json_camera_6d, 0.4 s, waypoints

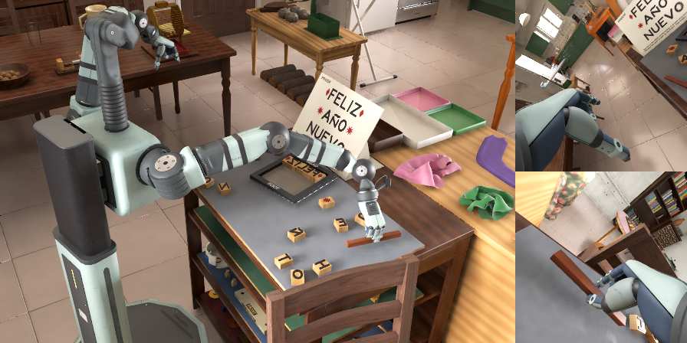R 339 195 1612, -1 83 56, 25 54 -80, 4, tips 13 26 105, 14 49 106, 6 36 55, -8 34 49. L -323 -388 1981, -1 83 55, -70 39 -59, 60, tips 13 11 103, 13 -88 104, 5 -37 62, -8 -34 55. Base. Camera 1108, 0 -83 -55
{"right": {"position": [0.339, 0.195, 1.612], "rotation": [0.969, -0.132, 0.207, 0.245, 0.542, -0.804], "gripper": 0.004, "thumb": [0.013, 0.026, 0.105], "index": [0.014, 0.049, 0.106], "middle": [0.006, 0.036, 0.055], "ring": [-0.008, 0.034, 0.049]}, "left": {"position": [-0.323, -0.388, 1.981], "rotation": [0.710, 0.393, -0.584, -0.704, 0.389, -0.594], "gripper": 0.060, "thumb": [0.013, 0.011, 0.103], "index": [0.013, -0.088, 0.104], "middle": [0.005, -0.037, 0.062], "ring": [-0.008, -0.034, 0.055]}, "base": [0.000, 0.000, 0.000]}

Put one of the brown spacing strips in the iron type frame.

{"right": {"position": [0.312, 0.137, 1.627], "rotation": [0.875, -0.261, 0.409, 0.485, 0.486, -0.727], "gripper": 0.000, "thumb": [0.014, 0.037, 0.102], "index": [0.015, 0.038, 0.102], "middle": [0.006, 0.038, 0.053], "ring": [-0.008, 0.035, 0.048]}, "left": {"position": [-0.324, -0.388, 1.981], "rotation": [0.710, 0.392, -0.585, -0.704, 0.389, -0.594], "gripper": 0.060, "thumb": [0.013, 0.010, 0.103], "index": [0.013, -0.089, 0.104], "middle": [0.005, -0.036, 0.062], "ring": [-0.009, -0.034, 0.055]}, "base": [0.000, 0.000, 0.000]}
